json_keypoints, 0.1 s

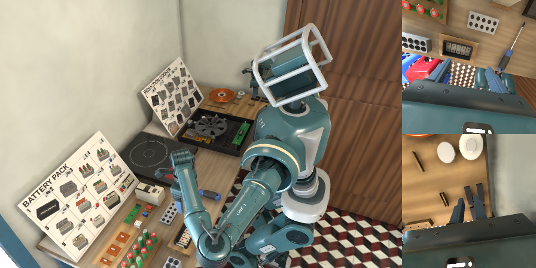R 329 -653 844, 0 0 -100, 1 -100 0, 22. L 312 312 970, 0 -1 -100, 1 -100 1, 80. Base. Camera -57 912 1856, 34 -69 -64, -91 -41 -4
{"right": {"points": [329.2, -653.0, 963.6, 329.3, -632.2, 843.5, 329.5, -673.9, 843.6]}, "left": {"points": [312.1, 313.2, 1090.0, 312.5, 262.4, 970.3, 311.8, 362.4, 969.7]}, "base": [0.0, 0.0, 0.000]}

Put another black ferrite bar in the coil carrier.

{"right": {"points": [330.1, -652.7, 945.1, 330.0, -631.9, 825.1, 330.2, -673.6, 825.1]}}
